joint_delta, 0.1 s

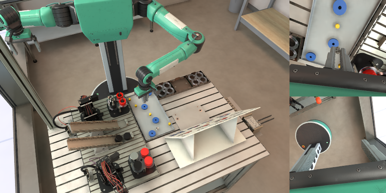R joints 110 98 -76 134 -67 116 -139, 294 -449 1169, -1 -1 -100, 0 -100 1, 110. L joints 77 35 -86 101 -101 88 -92, 575 136 920, 0 0 -100, 38 -92 0, 12. Torso joints 661. Base. Camera 1331 -14 1926, -61 12 -78, 21 98 -1

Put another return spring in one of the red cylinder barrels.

L521452511502518529546497 B500500500
